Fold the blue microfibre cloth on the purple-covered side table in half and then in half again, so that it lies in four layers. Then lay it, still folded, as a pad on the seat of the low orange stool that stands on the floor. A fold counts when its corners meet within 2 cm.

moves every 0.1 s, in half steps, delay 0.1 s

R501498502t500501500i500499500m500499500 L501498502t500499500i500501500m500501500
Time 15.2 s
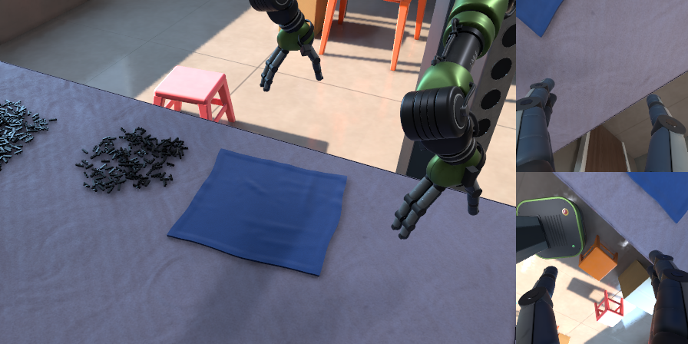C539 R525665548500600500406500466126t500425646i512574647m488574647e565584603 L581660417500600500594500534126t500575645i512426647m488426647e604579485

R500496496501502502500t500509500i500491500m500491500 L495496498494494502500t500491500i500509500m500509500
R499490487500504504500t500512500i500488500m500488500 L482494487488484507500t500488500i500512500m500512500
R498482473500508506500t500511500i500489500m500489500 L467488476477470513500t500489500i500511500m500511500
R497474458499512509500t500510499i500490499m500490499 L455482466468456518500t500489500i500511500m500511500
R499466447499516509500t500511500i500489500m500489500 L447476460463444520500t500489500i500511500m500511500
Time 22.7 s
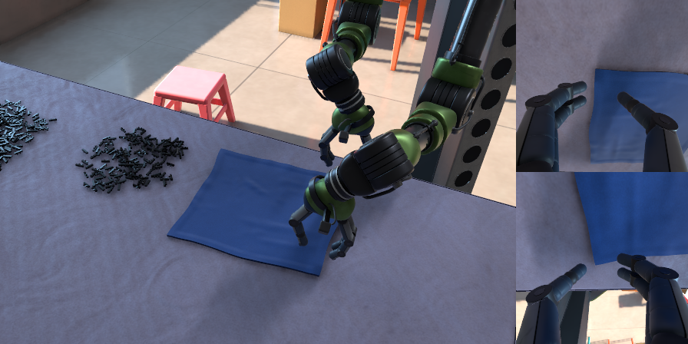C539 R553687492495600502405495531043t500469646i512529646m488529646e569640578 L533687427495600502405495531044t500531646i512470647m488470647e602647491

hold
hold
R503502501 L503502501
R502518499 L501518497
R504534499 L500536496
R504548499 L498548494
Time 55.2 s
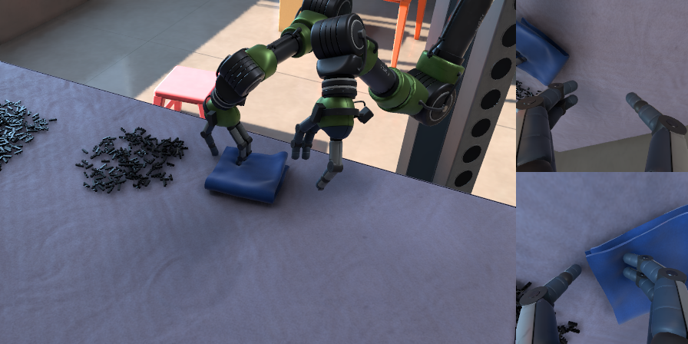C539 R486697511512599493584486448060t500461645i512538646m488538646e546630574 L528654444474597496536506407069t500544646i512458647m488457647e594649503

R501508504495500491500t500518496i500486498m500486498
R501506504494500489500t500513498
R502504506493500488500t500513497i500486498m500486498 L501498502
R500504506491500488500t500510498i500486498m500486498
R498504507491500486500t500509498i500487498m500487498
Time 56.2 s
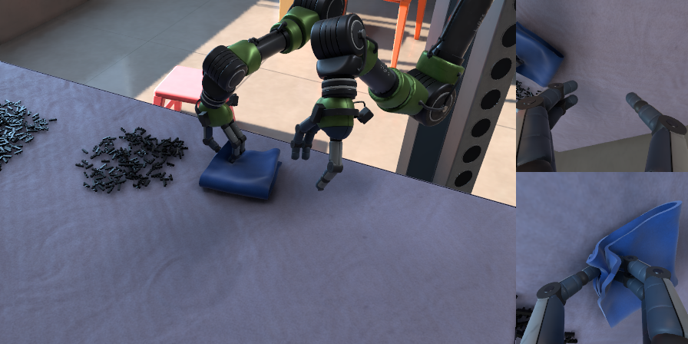C539 R486698511529594482580466451011t500489640i512518644m488517644e541628576 L528654444474597496536506407069t500544646i512458647m488457647e594649503

R500504506488500481500t500506499i500491498m500491498
R500504504491500486500i500490497m500490497
R502506506495500491500t500507498i500490497m500490497
R501506504
Ri500489497m500489497
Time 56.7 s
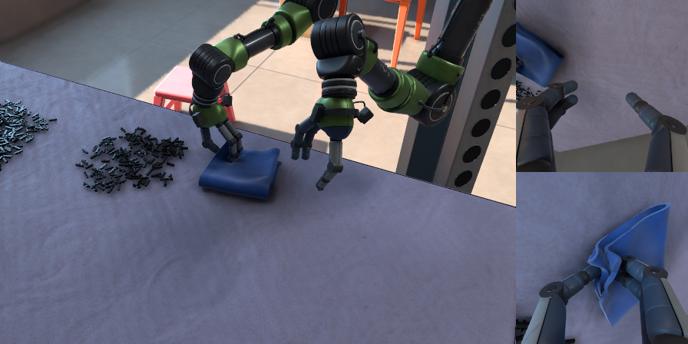C539 R486698511540588476575453454008t500491641i512516645m488516645e537626577 L528654444474597496536506407069t500544646i512458647m488457647e594649503

Rt500507498
hold
R504506505
Rt500507497i500488496m500488496
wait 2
R509486501t500507497
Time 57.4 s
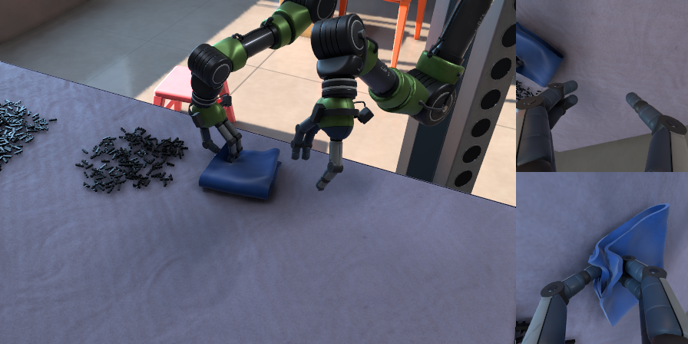C539 R486698511540588475575453454007t500491641i512516645m488516646e537625577 L528654444474597496536506407069t500544646i512458647m488457647e594649503

R514464497
R522436492
R527418488t500508497
R527418488
R524432489
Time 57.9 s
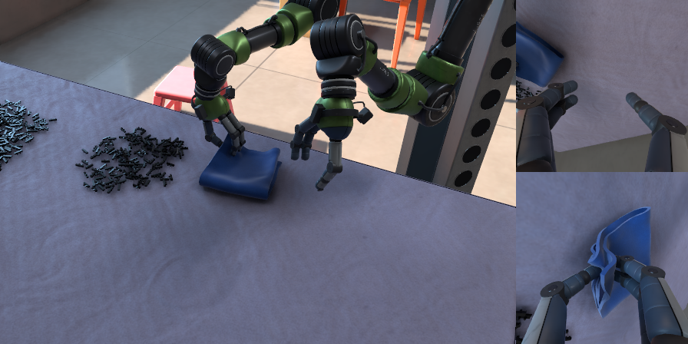C539 R488691509540588475575453454006t500491642i512514645m488514645e539628578 L528654444474597496536506407069t500544646i512458647m488457647e594649503

R517456494
hold
Rm500489496
hold
hold
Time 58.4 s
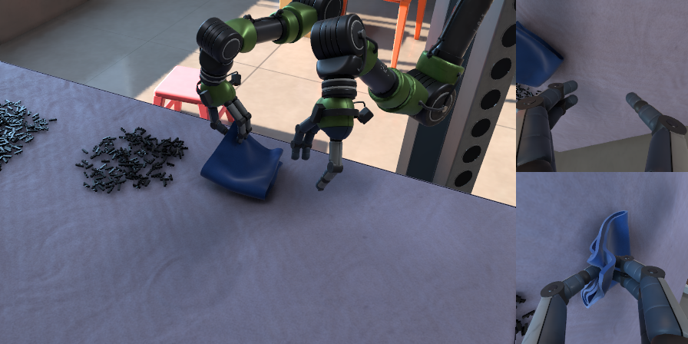C539 R491682508540588475575453454006t500491642i512514645m488514645e541629577 L528654444474597496536506407069t500544646i512458647m488457647e594649503

R508474499501502502500i500489496
R518446497501504504500
R528414496496506512500
R537392501490508519500t500509496
R540384521483510528500
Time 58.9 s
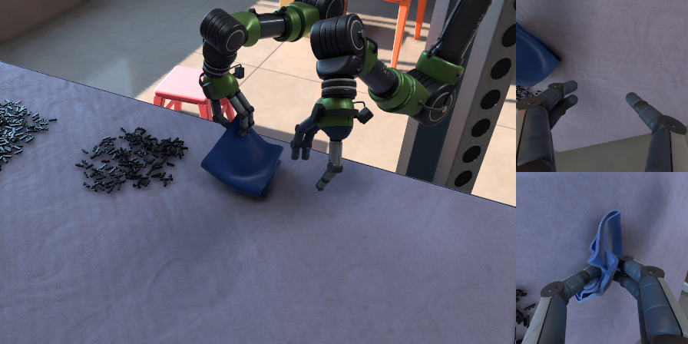C539 R493675507538589475575455453006t500491642i512514645m488514646e542630577 L528654444474597496536506407069t500544646i512458647m488457647e594649503

R542386548478512532500
R540400579474514533500
R539416603472514534500
R539438624473516531500
R538456635478516527500
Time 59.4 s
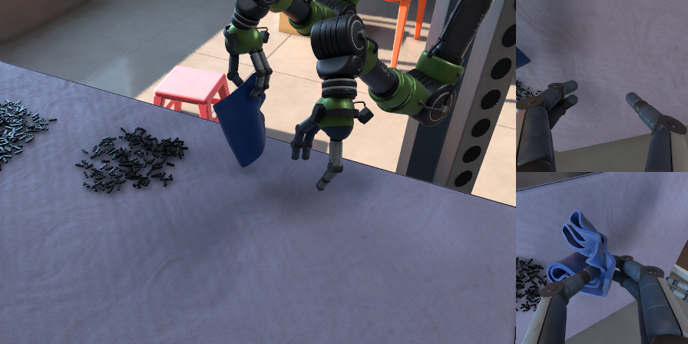C539 R500654516515590458580464452006t500490642i512513645m488514645e554642588 L528654444474597496536506407069t500544646i512458647m488457647e594649503

R539474643484516519500t500510496
R542486645490514512500
R542498645495514508500
R543508642498514505500
R542522640503514501500
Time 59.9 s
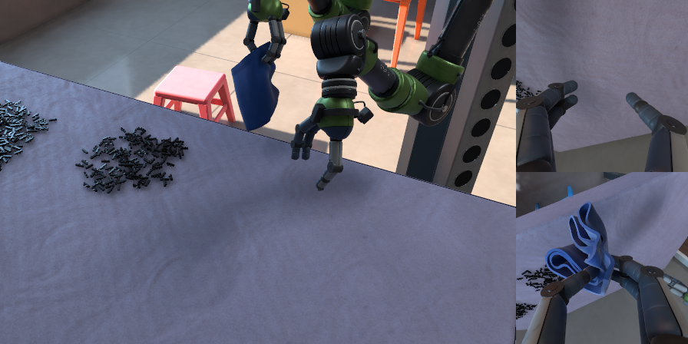C539 R507648544497585447579470447005t500490642i512512645m488513645e568653609 L528654444474597496536506407069t500544646i512458647m488457647e594649503

R543536636507514497500
R541552630514512491500
R540568622519512482500
R537584610523510476500
R536596600524510472500
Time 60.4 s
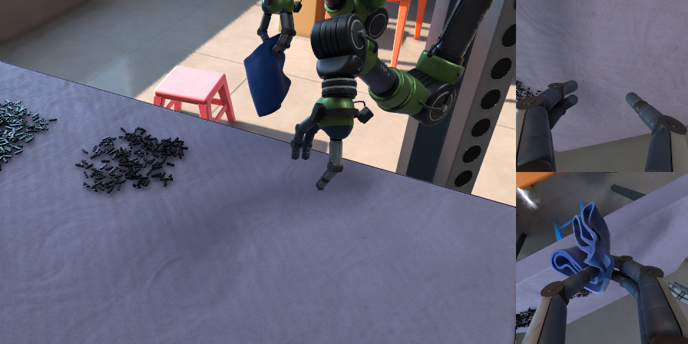C539 R515656571495588452573471439005t500490643i512512645m488513645e584657626 L528654444474597496536506407069t500544646i512458647m488457647e594649503

R535604592525510469500
R533610588524510467500
R533616582522508468500
R531620576518508470500
R529624570513508478500m500489496
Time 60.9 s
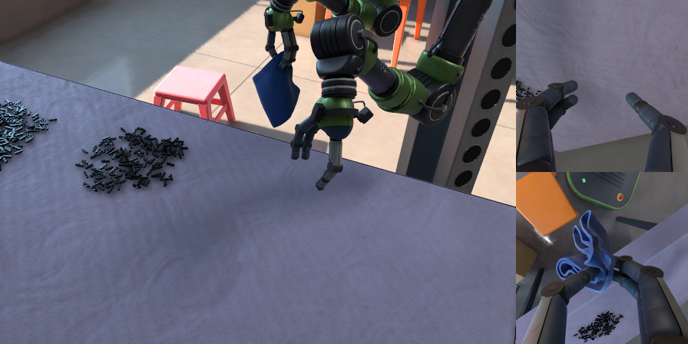C539 R521677591512594467562467429005t500490642i512512645m488513645e595656631 L528654444474597496536506407069t500544646i512458647m488457647e594649503

R527626567508508486500
R526630558504508494500
R524634553
R522636547502506499500
R521638543501506502500
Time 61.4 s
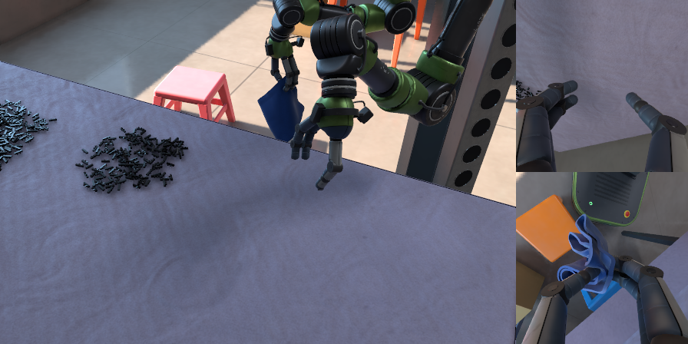C539 R526703604521594472555465424005t500491642i512512645m488513646e606654633 L528654444474597496536506407069t500544646i512458647m488457647e594649503

R519636540501508502500
R520630537
R516610532501506502500
R514586527
R508554516
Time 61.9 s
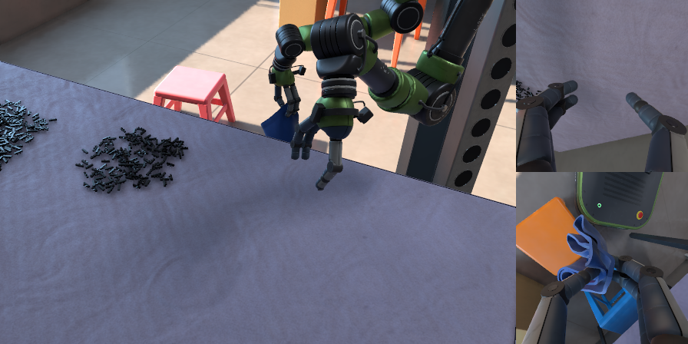C539 R530730612520594471552465422005t500491642i512512645m488513646e610653632 L528654444474597496536506407069t500544646i512458647m488457647e594649503

hold
hold
hold
hold
hold
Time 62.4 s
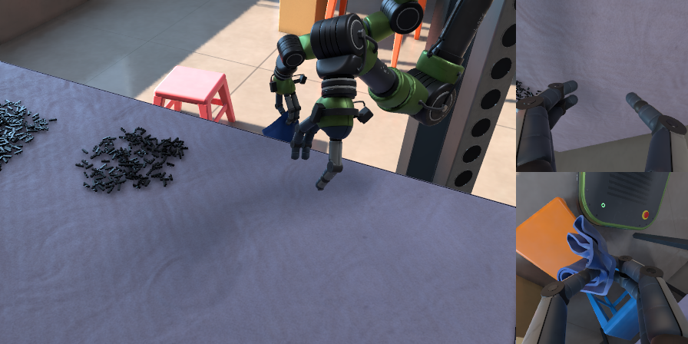C539 R531737614519594471551465421005t500491642i512512645m488513646e610653631 L528654444474597496536506407069t500544646i512458647m488457647e594649503

hold
hold
R502500499
hold
hold
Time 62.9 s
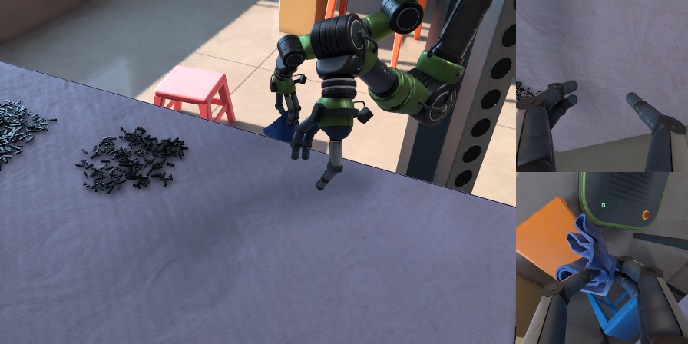C539 R531737614519594471551466421005t500491642i512512645m488513646e610653631 L528654444474597496536506407069t500544646i512458647m488457647e594649503

R500500500
hold
hold
hold
hold
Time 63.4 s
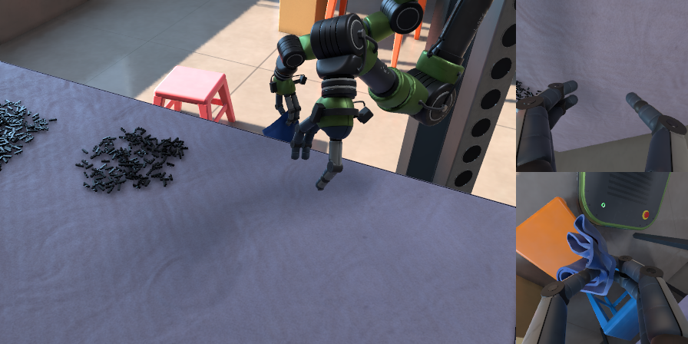C539 R531738613519594471551466421005t500491642i512512645m488513646e610653631 L528654444474597496536506407069t500544646i512458647m488457647e594649503

hold
hold
hold
hold
hold
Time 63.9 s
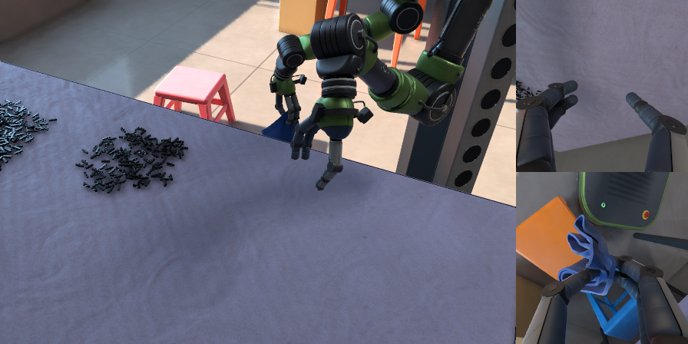C539 R530738613519594471551466421005t500491642i512512645m488513646e610653631 L528654444474597496536506407069t500544646i512458647m488457647e594649503

hold
hold
hold
hold
hold
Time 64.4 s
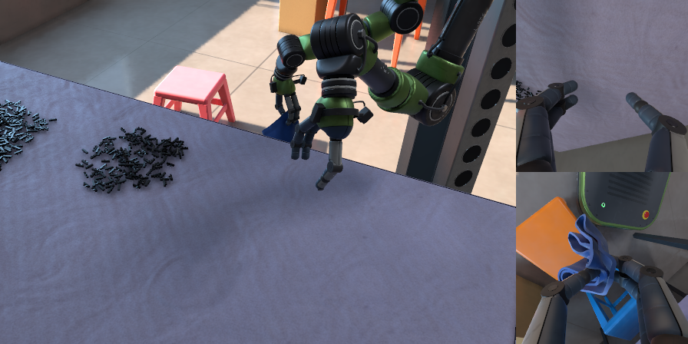C539 R530738613519594471551466421005t500491642i512512645m488513646e610653631 L528654444474597496536506407069t500544646i512458647m488457647e594649503

hold
hold
hold
hold
hold
hold
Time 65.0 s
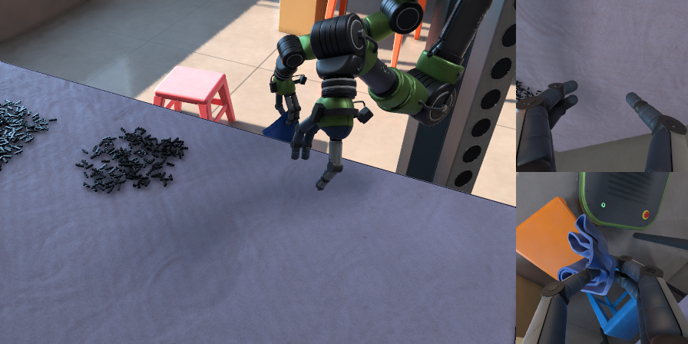C539 R530738613519594471551466421005t500491642i512512645m488513646e610653631 L528654444474597496536506407069t500544646i512458647m488457647e594649503

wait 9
R501506502e500508500 L501506502e498508501
R501520502e500522500 L501520502e498522501
R501536502e500538500 L503536501e498538501
R502552499e498550501 L503552501e501550502
R502566499e496556500 L503566501e503556503
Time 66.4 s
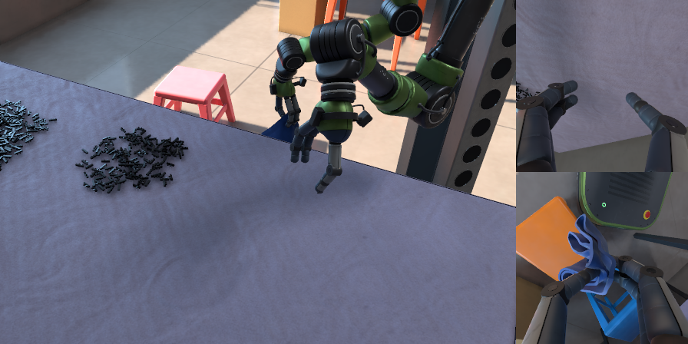C539 R530740613519594471551466421005t500491642i512512645m488513646e610656631 L528657444474597496536506407069t500544646i512458647m488457647e594652503

R500564500e496556500 L503564501e503558503
R501560502e497556499 L503560501e501556502
R501554502e500556500 L501554502e498554501
R503556501e500556500 L501554502e498556501
R502554499e500556500 L501552502e497556499
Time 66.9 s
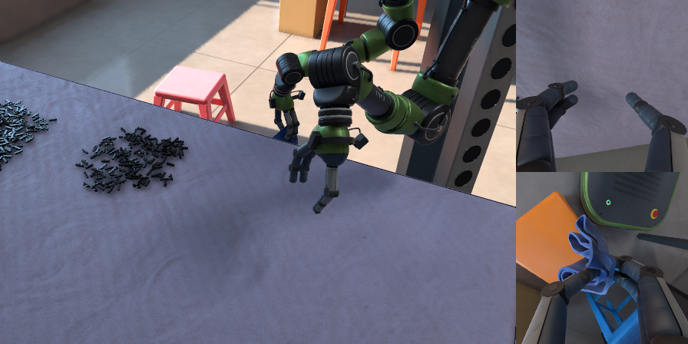C539 R530753613519594471551466421005t500491642i512512645m488513646e610667631 L528670444474597496536506407069t500544646i512458647m488457647e595664503

R502554499e500556500 L502552499e497556499
R500552500e500556500 L502552499e497556499
R501554502e500556500 L503554501e498556501
R501550502e500556500 L501550502e497554499
R501538502e503552501 L501538502e492548497
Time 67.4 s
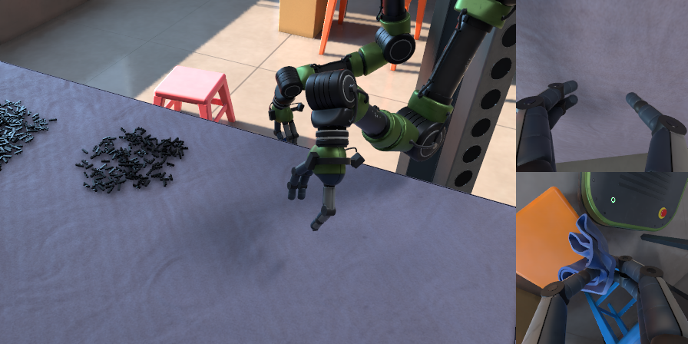C539 R531764613519594471551466421005t500491642i512512645m488513646e610679631 L528681444474597496536506407069t500544646i512458647m488457647e595675503

hold
R500508500 L503508501
hold
hold
hold
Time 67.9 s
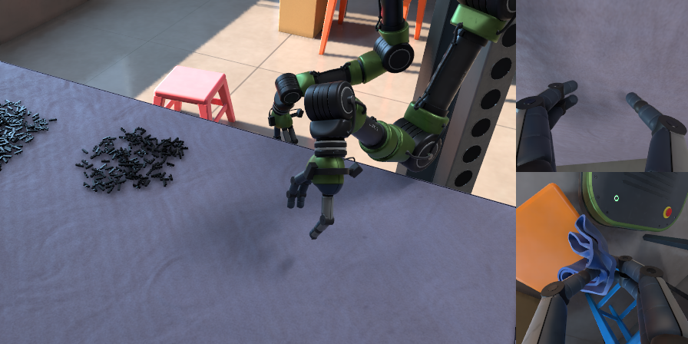C539 R531769613519594471551466421005t500491642i512512645m488513646e610685631 L528686444474597496536506407069t500544646i512458647m488457647e594681502

hold
hold
hold
hold
R489504504500490500500
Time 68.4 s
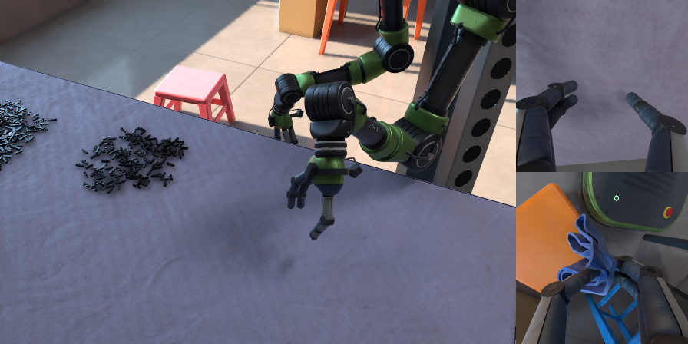C539 R530769613519594471551466421005t500491642i512512645m488513646e610685631 L528686444474597496536506407069t500544646i512458647m488457647e594681503

R478510508500480500500
R465518520500470500500
R460524530500468500500
R458534542500474500500i500490497
R462540551498482501500
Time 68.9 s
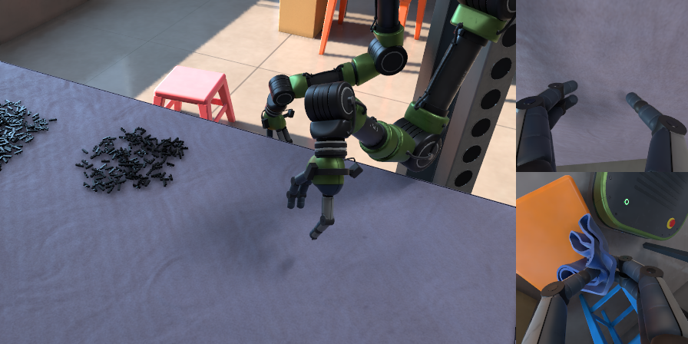C539 R525772617524594474563465430005t500490642i512512645m488513645e605687629 L528686444474597496536506407069t500544646i512458647m488457647e594681503

R462546559497490499500
R466548562497494499500t500511495
R468552563497496499500
R472552562497496497500
R474548557
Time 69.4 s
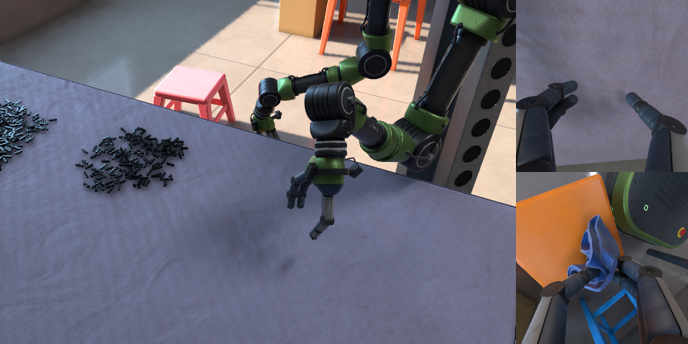C539 R517782628527593474567463436004t500490643i512512646m488512645e594688626 L528686444474597496536506407069t500544646i512458647m488457647e594681503

R479540546499498498500
R486526531
Ri500490496
hold
hold
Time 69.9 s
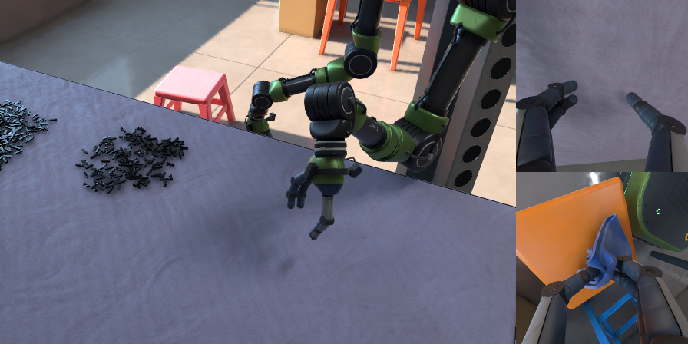C539 R514789635528592473567461437004t500490643i512512646m488512645e585689627 L528686444474597496536506407069t500544646i512458647m488457647e594681503

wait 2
R509486490501502502500
R517472478501504502500
R528458466503508503500
R534452459503512503500
R543452456503514503500
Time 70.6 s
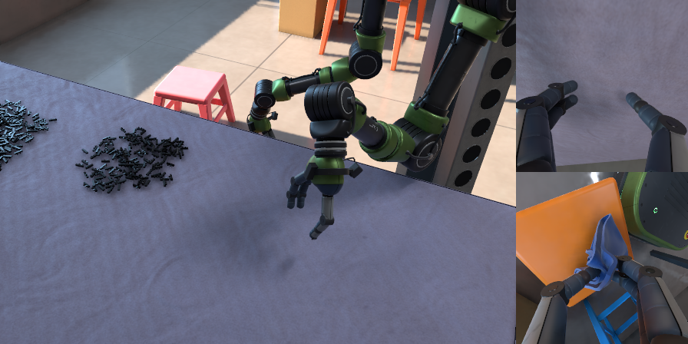C539 R516785633527593474566462435005t500490643i512512646m488512645e589688626 L528686444474597496536505407069t500544646i512458647m488457647e594681503

R552458457503518503500
R562468460501520502500
R568476464501520502500
R563482470501518502500
R554488478500516500500
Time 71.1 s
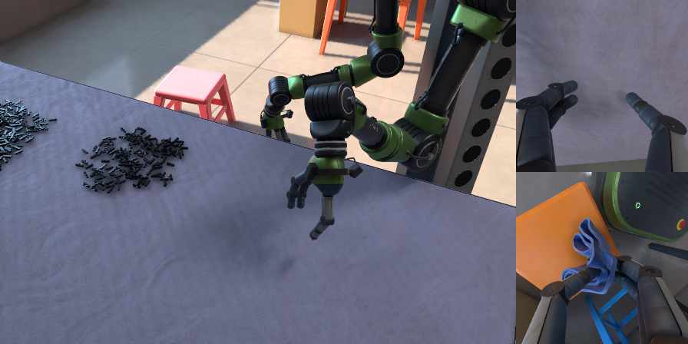C539 R526778624521594473558465427004t500490643i512512645m488512645e605687627 L528686444474597496536506407069t500544646i512458647m488457647e594681503

R536492487500510500500
hold
hold
hold
hold
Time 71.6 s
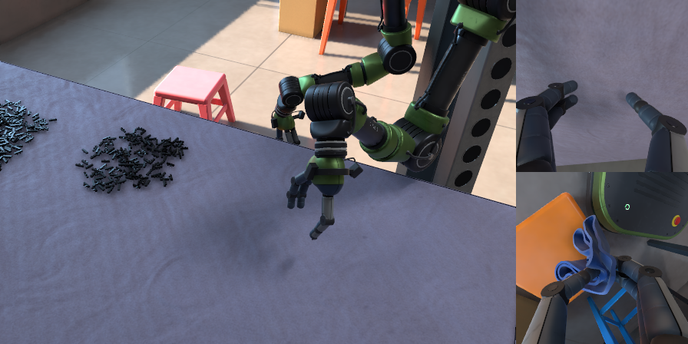C539 R533776621519594472553466423004t500490643i512511645m488512645e612685628 L528686444474597496536506407069t500544646i512458647m488457647e594681503

hold
hold
hold
hold
hold
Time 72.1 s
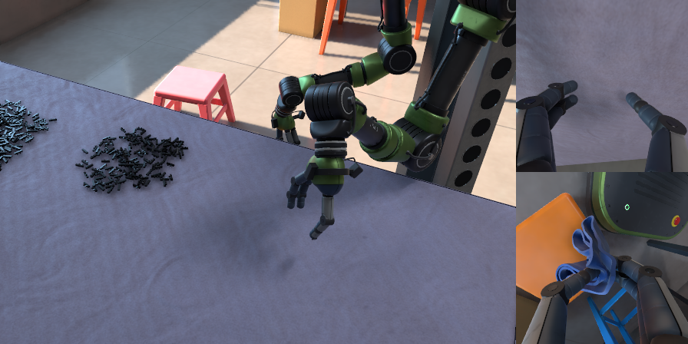C539 R533776621519594472553466423004t500490643i512511645m488512645e612685628 L528686444474597496536506407069t500544646i512458647m488457647e594681503

hold
hold
hold
hold
hold
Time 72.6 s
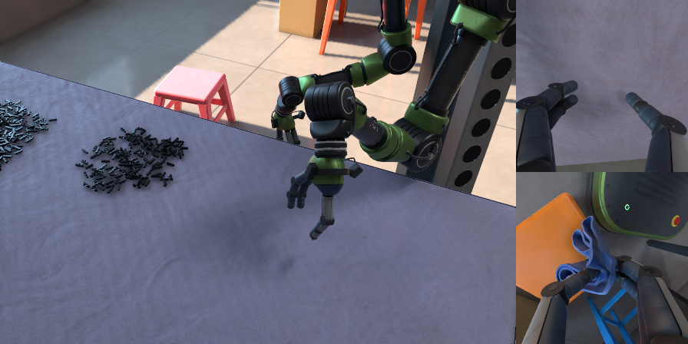C539 R533776621519594472553466423004t500490643i512511645m488512645e612685628 L528686444474597496536506407069t500544646i512458647m488457647e594681503

hold
hold
R491514504500498500500
R480530510500494500500
R463534514499490498500
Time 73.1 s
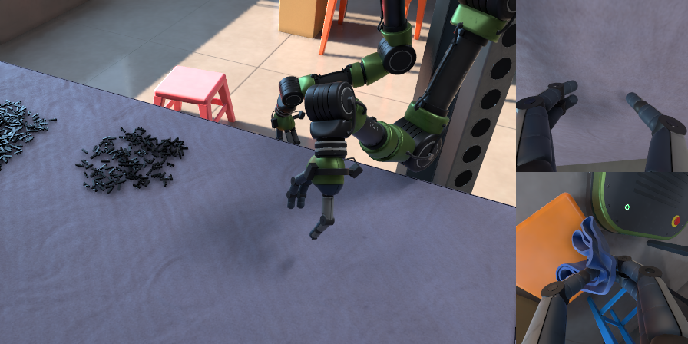C539 R533776622519594472554466423004t500490643i512511645m488512645e611685628 L528686444474597496536506407069t500544646i512458647m488457647e594681503

R450532515497484499500
R442526516497480499500
R438522517497478499500
R438522523497476499500
R440524527497474499500
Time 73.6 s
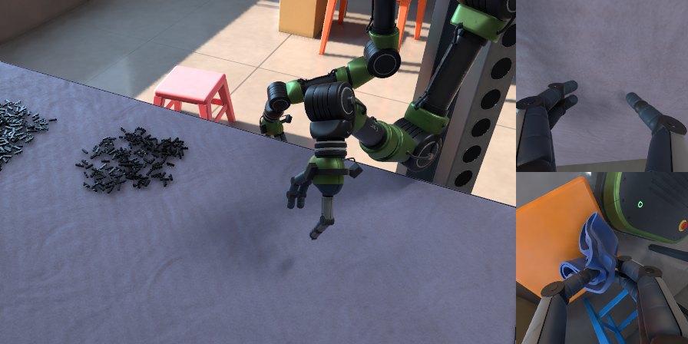C539 R524783624524593473561464430004t500490643i512511645m488512645e599688627 L528686444474597496536506407069t500544646i512458647m488457647e594681503

R444528532497474499500
R448530532497476499500
R457532533499478498500
R466530530499482498500
R479522523
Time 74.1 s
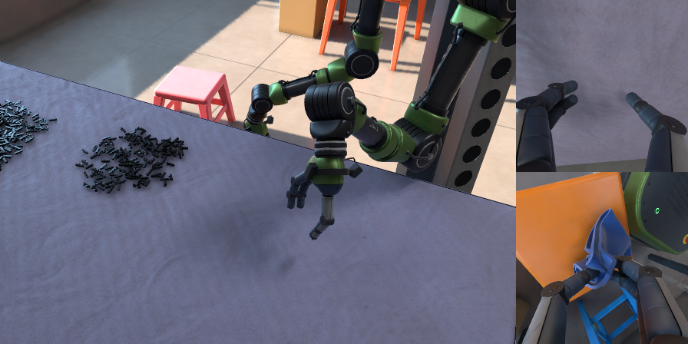C539 R512789630530592476572462442004t500490643i512512645m488512645e583689627 L528686444474597496536506407069t500544646i512458647m488457647e594681503

hold
hold
hold
hold
hold
R498512511500498500500
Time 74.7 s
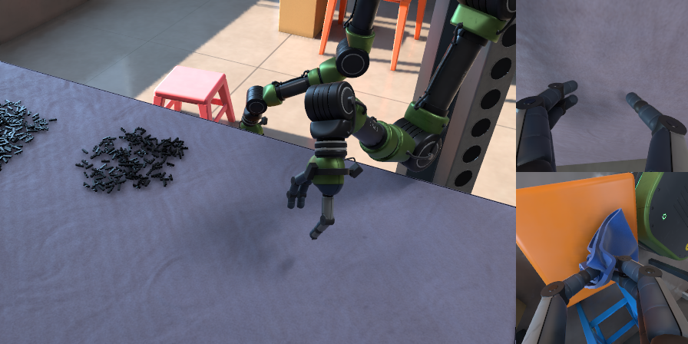C539 R509792633532592477574461445004t500490643i512512645m488512645e578688628 L528686444474597496536506407069t500544646i512458647m488457647e594681503

R493526522
R491538533498496501500
R491546538498496501500
R489552538
R489554534501498502500
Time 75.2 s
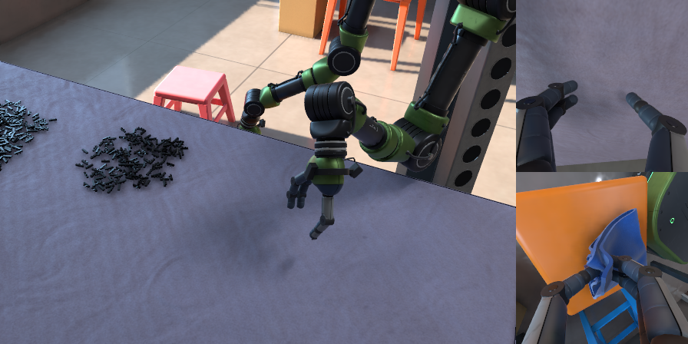C539 R508798638532592477575460447004t500490643i512512645m488512645e572687629 L528686444474597496536506407069t500544646i512458647m488457647e594681503

R492552529503498503500
R494544524
R496528517
Rt500511496
R498502505501500504500t500505498i500495498m500495498
